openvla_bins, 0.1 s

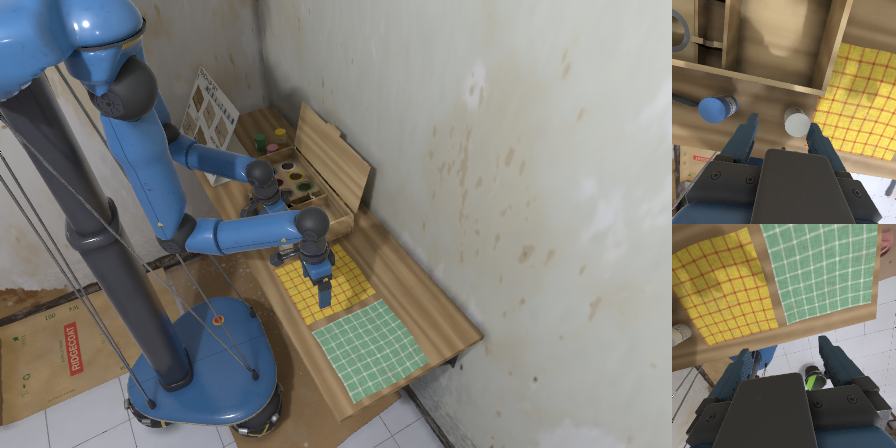R -48 158 1140, 1 71 71, 41 64 -65, 94. L -167 1 1408, 18 62 77, 52 60 -61, 70. Base. Camera 1900, -1 -71 -71

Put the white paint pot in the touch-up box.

128 128 128 128 128 128 255 128 128 128 128 128 128 190 129 122 127
